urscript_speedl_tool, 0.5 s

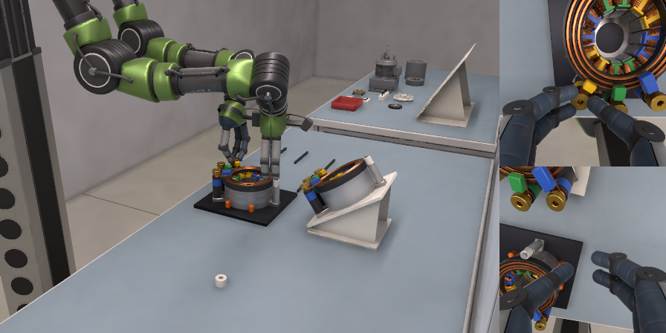R 51 417 984, 0 100 0, -17 0 -99, 20, tips 0 -19 146, 12 18 147, -12 18 146. L -43 462 1186, 0 100 0, -54 0 -84, 10, tips 0 13 144, 12 -14 146, -12 -14 146. Base. Camera 1365, 0 38 92, 100 0 0

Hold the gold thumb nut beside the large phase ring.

speedl(in_tool([0.000, 0.000, 0.000, 0.00, 0.00, 0.00]), a=5) # right
rq_move(215) # right
set_thumb([0.000, 0.000, 0.000]) # right
set_index([0.000, 0.000, 0.000]) # right
set_middle([0.000, 0.000, 0.000]) # right
speedl(in_tool([-0.001, 0.000, 0.000, 0.00, 0.00, 0.48]), a=5) # left
rq_move(255) # left
set_thumb([0.000, -0.007, -0.005]) # left
set_index([0.000, 0.005, -0.003]) # left
set_middle([0.000, 0.005, -0.003]) # left
set_base([0.000, 0.000, 0.000])
